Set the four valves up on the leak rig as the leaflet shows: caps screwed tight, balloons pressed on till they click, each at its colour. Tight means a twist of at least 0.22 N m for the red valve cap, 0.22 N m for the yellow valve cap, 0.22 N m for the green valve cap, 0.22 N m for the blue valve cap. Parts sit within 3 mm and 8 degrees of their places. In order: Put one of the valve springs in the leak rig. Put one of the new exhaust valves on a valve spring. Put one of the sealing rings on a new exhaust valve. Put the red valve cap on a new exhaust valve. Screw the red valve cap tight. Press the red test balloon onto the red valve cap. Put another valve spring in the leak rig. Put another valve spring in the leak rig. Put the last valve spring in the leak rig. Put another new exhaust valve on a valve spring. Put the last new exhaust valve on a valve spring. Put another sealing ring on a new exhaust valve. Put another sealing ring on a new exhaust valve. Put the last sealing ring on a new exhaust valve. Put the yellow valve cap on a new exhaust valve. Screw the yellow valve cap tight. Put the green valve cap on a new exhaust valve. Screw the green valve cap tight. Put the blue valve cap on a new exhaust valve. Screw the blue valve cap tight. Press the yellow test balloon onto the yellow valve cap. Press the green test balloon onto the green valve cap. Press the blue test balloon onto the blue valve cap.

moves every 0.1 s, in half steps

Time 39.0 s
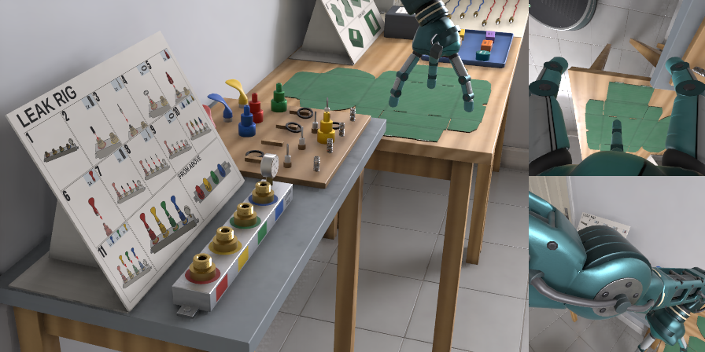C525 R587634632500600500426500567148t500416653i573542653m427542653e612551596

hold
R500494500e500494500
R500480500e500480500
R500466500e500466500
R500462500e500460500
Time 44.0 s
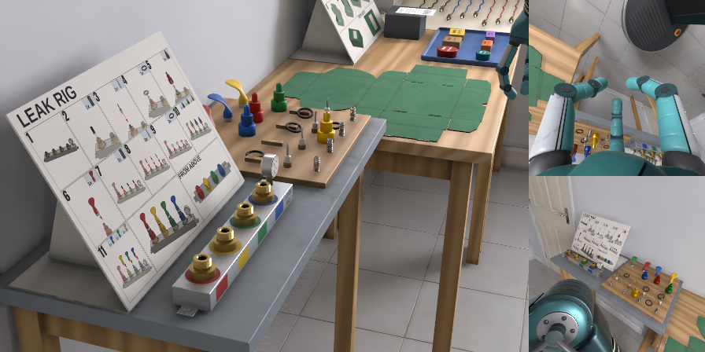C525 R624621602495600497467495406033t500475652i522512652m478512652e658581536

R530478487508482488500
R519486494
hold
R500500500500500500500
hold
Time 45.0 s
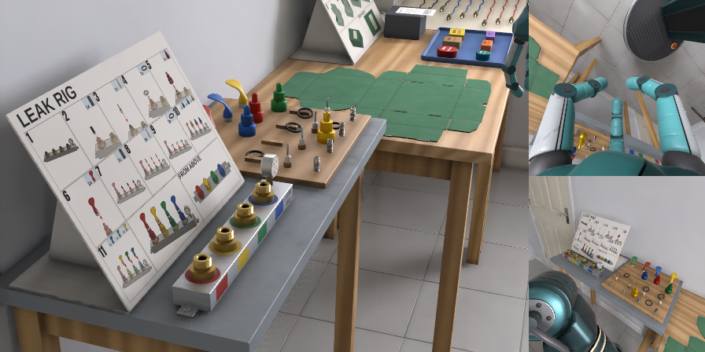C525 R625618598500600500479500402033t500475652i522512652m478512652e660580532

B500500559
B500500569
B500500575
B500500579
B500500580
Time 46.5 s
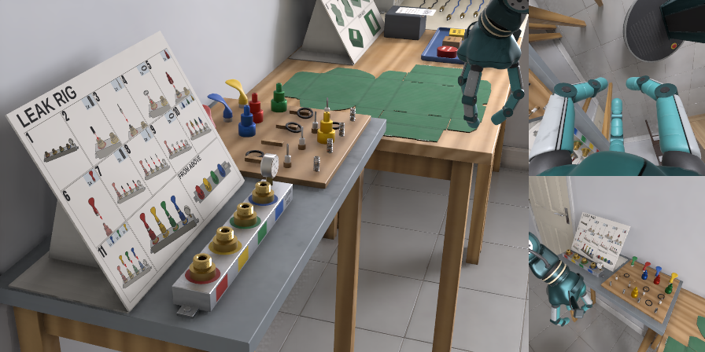C525 R592618564500600500534500406033t500475652i522512652m478512652e658580526

B537500500
B548500500
B557500500
B564500500
B567500500
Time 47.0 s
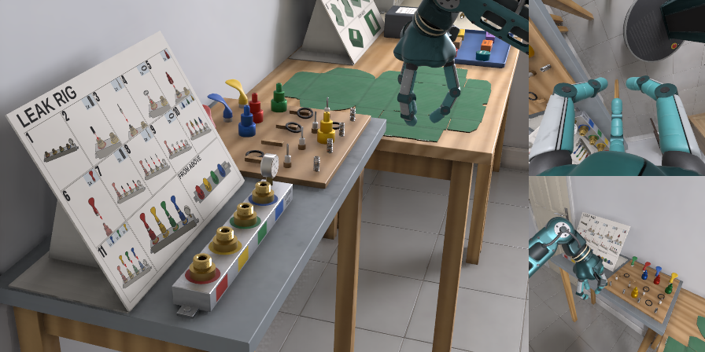C525 R564618567500600500534500406033t500475652i522512652m478512652e633580530

B568500500
B567500500
B562500500
B555500500
B545500500
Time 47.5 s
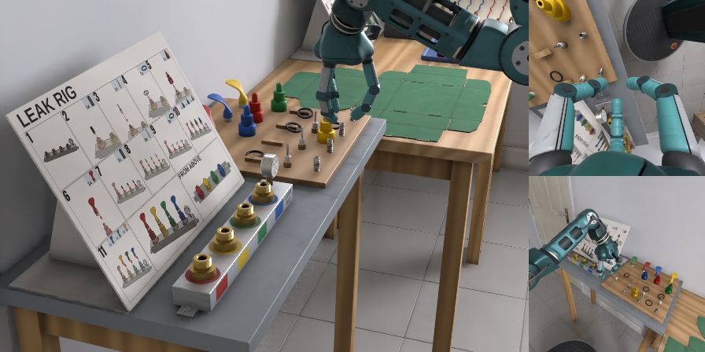C525 R532618572500600500534500406033t500475652i522512652m478512652e600581534

B534500500
B521500500
B509500500
hold
hold
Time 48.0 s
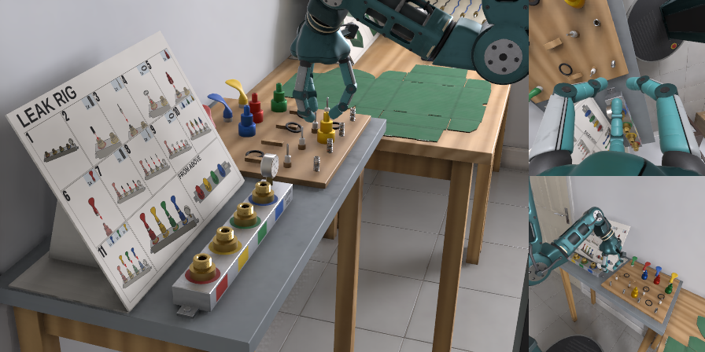C525 R525618572500600500534500406033t500475652i522512652m478512652e590581535

hold
hold
hold
hold
hold
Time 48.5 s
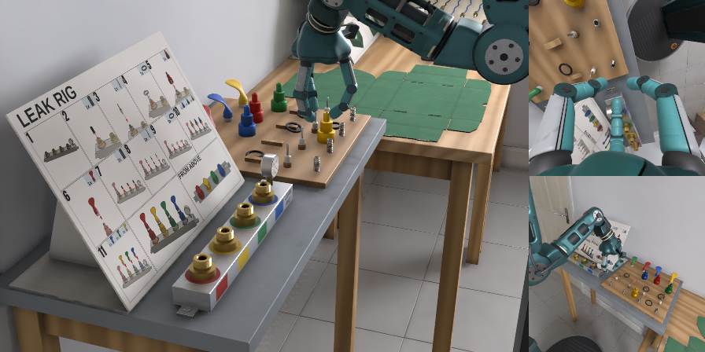C525 R525618572500600500534500406033t500475652i522512652m478512652e591580535

hold
R501514503
R501532509
R501550513
R500556515
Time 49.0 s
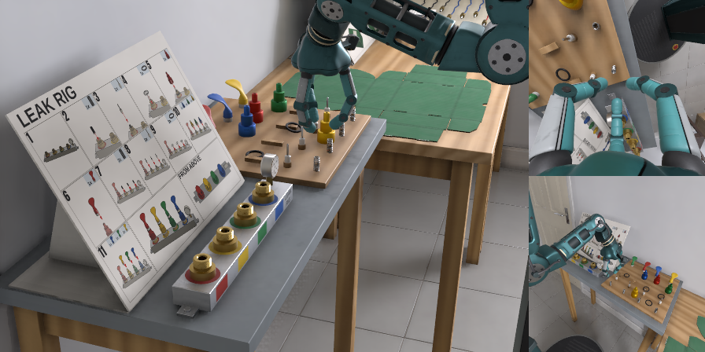C525 R526624574500600500534500406033t500475652i522512652m478512652e592580534

R499550513
R500536511
R500520504
hold
R500500500
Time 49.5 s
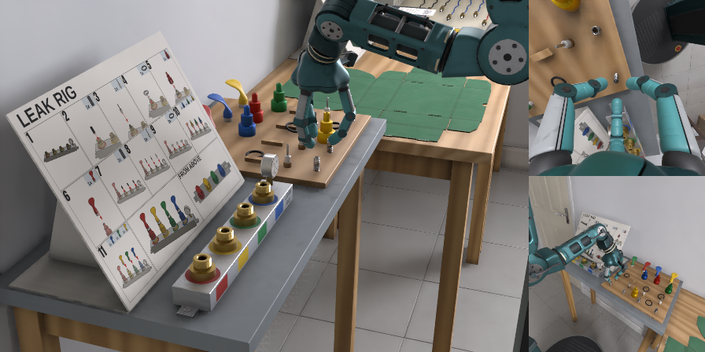C525 R526632576500600500534500406033t500475652i522512652m478512652e592580534

hold
R500500500t500502500i498499500m502499500
R500510500t500504500i496498500m504498500
R500520500t500504500
R499530502t500502499i496498498m504498498
R499536502t500511495i485491492m515491492
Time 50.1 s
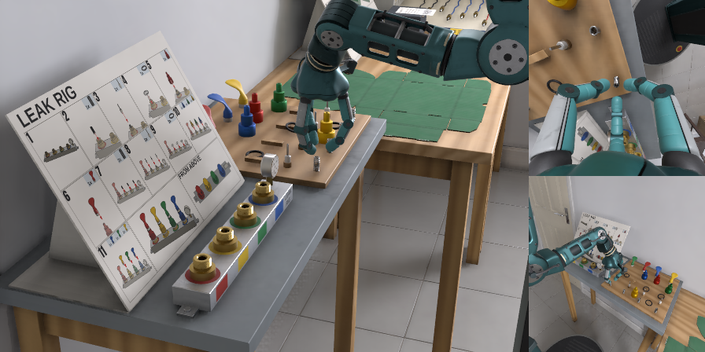C525 R526636576500600500534500406024t500479652i517510651m483510651e592580534

R499532502t500502500i497498499m503498499
R499524502t500508497i490494496m510494496
R499512502t500495503i507504504m493504504
hold
Ri508505504m491505505
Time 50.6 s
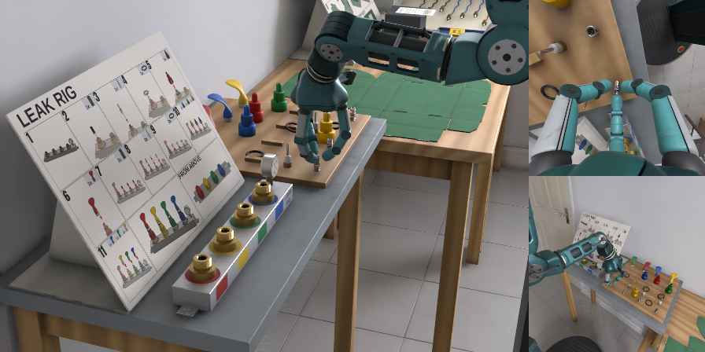C525 R525640576500600500534500406016t500482651i513508651m486508651e592580534

Rt500498501i504502502
R500500500m499501501
R499504497
R499508497
hold
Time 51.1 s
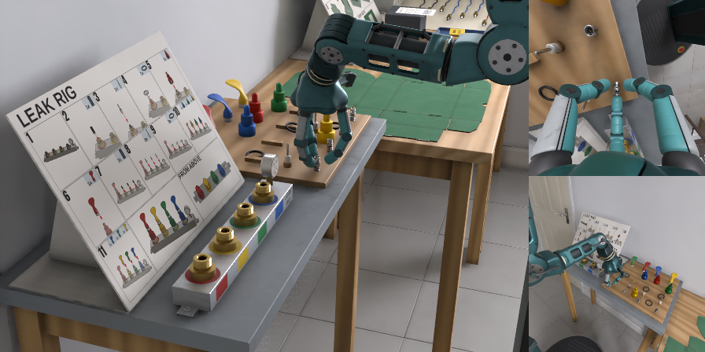C525 R525642576500600500534500406024t500480652i517510653m482510653e592580534

R498502499
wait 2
Rt500503500i497499500m503498499
Rt500505500i496497500m505497499
Rt500505500
Rt500505500i495497500m504498500
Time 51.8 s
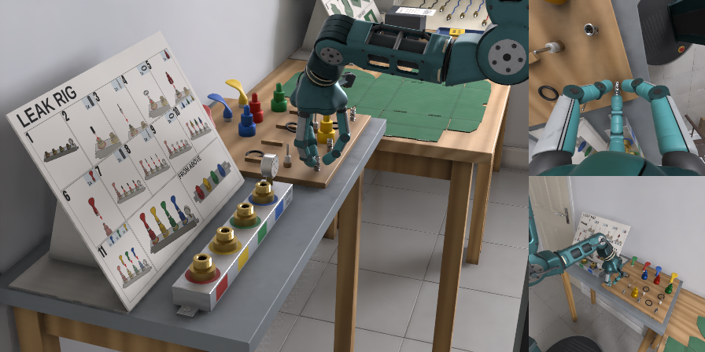C525 R525642576500600500534500406015t500484652i514508653m486508652e592580534

Rt500505500i495497500m504498500
Rt500505500i495497500m504498500
Rt500505500i495497500m504498500
Rt500502499i496498498m503498499
Rt500505497i492496495m507496496
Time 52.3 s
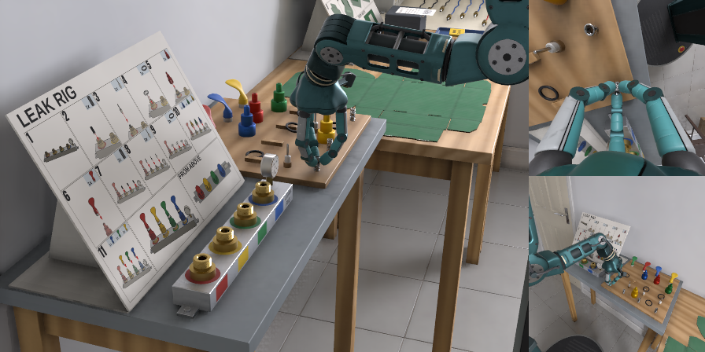C525 R525641576500600500534500406008t500489653i510506654m488507653e592580534

Rt500507495i490494493m511494493
hold
Rm509495494
hold
hold
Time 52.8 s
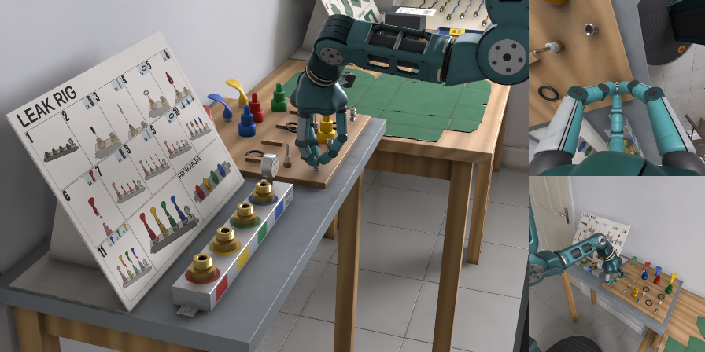C525 R525642576500600500534500406006t500489652i509505652m489506652e592580534

R500486500
R499472502
R499456502
R499446497
R494436483500498500500
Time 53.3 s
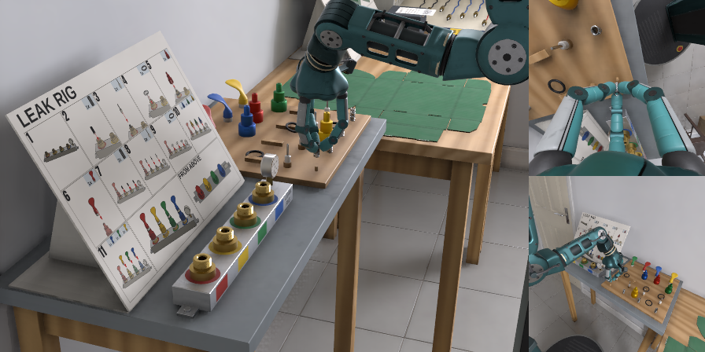C525 R525635576500600500534500406006t500489652i509505652m489506652e592580534

R488430467500496500500
R481428456500494500500
R478430448498492499500
R470446436498490499500
R462466424498490499500
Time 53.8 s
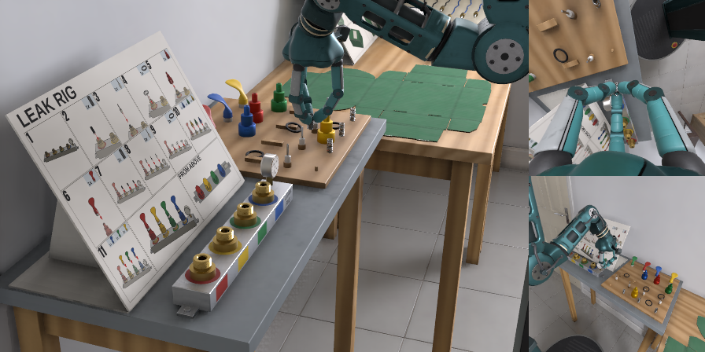C525 R520616565499600500539500408006t500489652i509505652m489506652e589581537

R455488415499488497500
R451502409498488499500
R448508405498486499500
R448508405498486499500
R448506405500486500500
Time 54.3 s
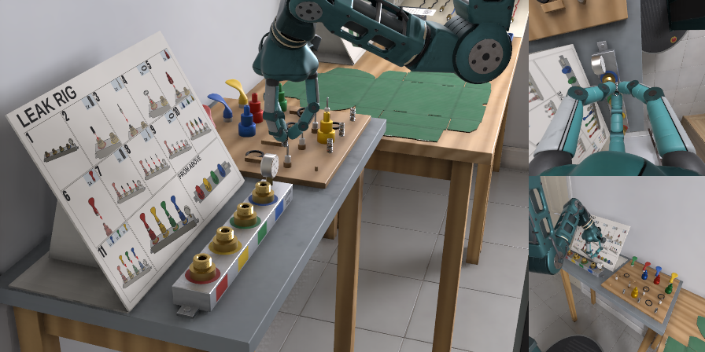C525 R508616541500600500549500413006t500489652i509505652m489506652e578581537

R449504408500486500500
R449504408497486501500
R449506408497486501500
R450506406497486501500
R451504409498488499500
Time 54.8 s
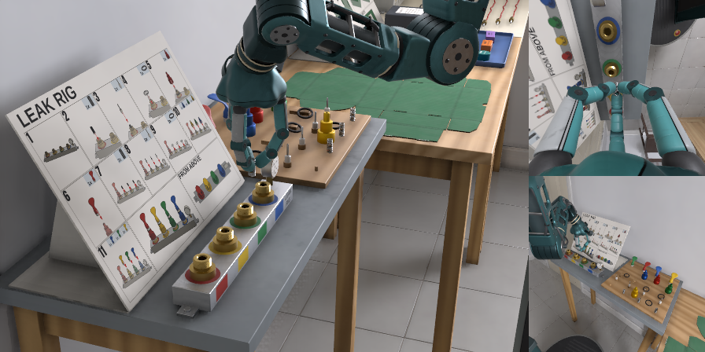C525 R497617520500600501559501419006t500489652i509505652m489506652e563579530

R459502425498490499500
R472502447499492502500i492496495m509494495
R487502473
hold
R500498500498500499500m509493495
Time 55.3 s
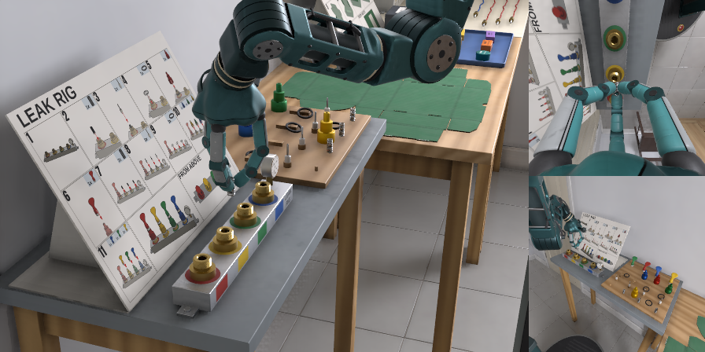C525 R489618505500600500564500423006t500489652i509505652m489506652e556576524

Rm509493495
Rm509493495
R500502500500498500500i492496496m509493495
R498504495500494500500i492496496m509493495
R494504487500486500500i492496496m509493495
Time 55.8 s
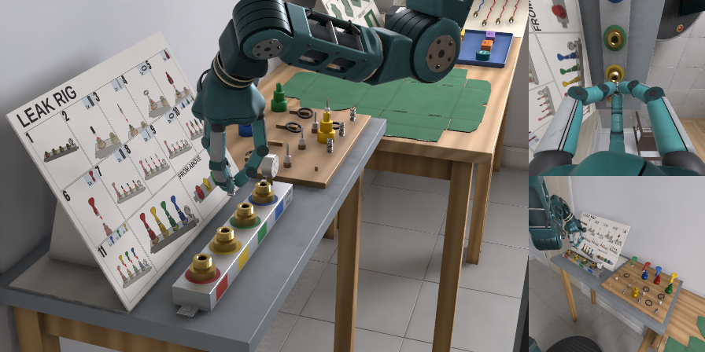C525 R489618505500600500565500424006t500489652i509505652m489506652e556576524

R489506478500478500500i491496496m509493495
R487508473500472500500i491496496m509493495
R487510469499468502500i491496496m509493495
R485508468499468502500i491496495m509493494
R486508471500468500500i491496495m509493494
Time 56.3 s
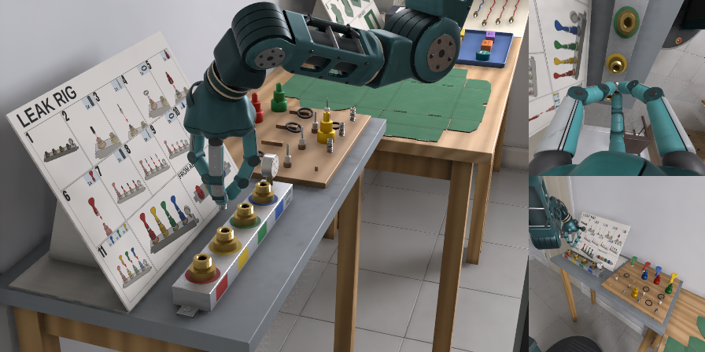C525 R486620499500600500580500440006t500489652i509505652m489506652e556575522

R486508471500468500500i491496495m509493494
R486510471500468500500i492496495m508493495
R486510471499470502500i492496495m508493495
R486508471499470502500i492496496m508493495
R486508471498468499500i492496496m509493495
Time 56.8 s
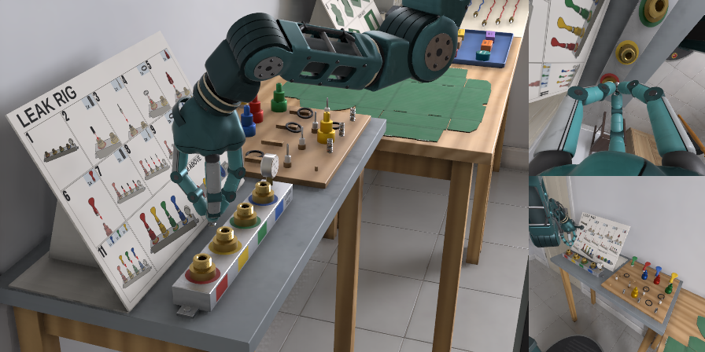C525 R483622491500600501593500464006t500489652i509505652m489506652e554574520

R486508471498468499500t499507497i492496496m509493495
R486508471499470502500t499507497i492496496m509493495
R490508477499476502500m509493495
R493506484500484500500t499507497m509493495
R497502492500492500500t499507497m509493495
